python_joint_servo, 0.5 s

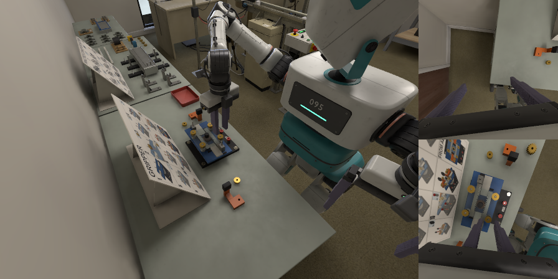R joints 139 41 -121 111 125 -83 141, 389 -185 135, 0 1 -100, -99 -12 0, 34. L joints 136 62 -100 112 -58 110 -114, 346 293 207, 0 0 -100, 23 -97 0, 128. Torso joints 264. Base. Camera 684 266 651, -32 -60 -73, -85 52 -5
right.servo_j([2.430, 0.718, -2.105, 1.945, 2.179, -1.446, 2.469])
right.gripper.move(0.034)
left.servo_j([2.375, 1.084, -1.752, 1.948, -1.015, 1.918, -1.981])
left.gripper.move(0.128)
torso.move(0.264)
base.move(0.000, 0.000, 0.000)

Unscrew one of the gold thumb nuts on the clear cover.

right.servo_j([2.371, 0.724, -2.137, 1.999, 2.106, -1.371, 2.516])
